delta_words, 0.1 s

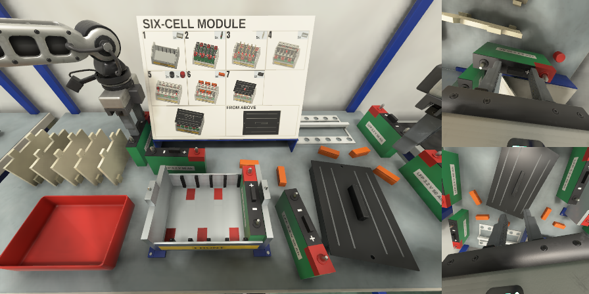R 320 215 202, 0 100 0, -89 0 -47, 30. L -235 327 373, 0 100 0, -1 0 100, 50. Base. Head 0 49. Camera 431, 0 75 66, 100 0 0

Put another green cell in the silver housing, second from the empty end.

R right 0 L right 0 ccw 1 close 40 B500500500
